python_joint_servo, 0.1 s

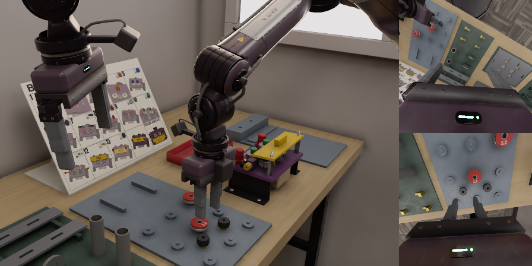R joints 98 -4 -123 80 -58 14 1, 458 51 93, -1 -1 -100, -9 -100 1, 36. L joints 133 43 -137 90 -70 37 152, 524 288 303, -4 -14 -99, -36 92 -12, 110. Torso joints 847. Base. Camera 85 652 541, 51 -77 -38, -82 -57 3
right.servo_j([1.715, -0.076, -2.155, 1.402, -1.006, 0.243, 0.024])
right.gripper.move(0.036)
left.servo_j([2.314, 0.742, -2.396, 1.575, -1.225, 0.649, 2.661])
left.gripper.move(0.110)
torso.move(0.847)
base.move(0.000, 0.000, 0.000)

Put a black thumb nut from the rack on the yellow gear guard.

right.servo_j([1.650, -0.106, -2.205, 1.344, -0.946, 0.211, -0.055])
left.servo_j([2.314, 0.742, -2.395, 1.577, -1.226, 0.648, 2.662])
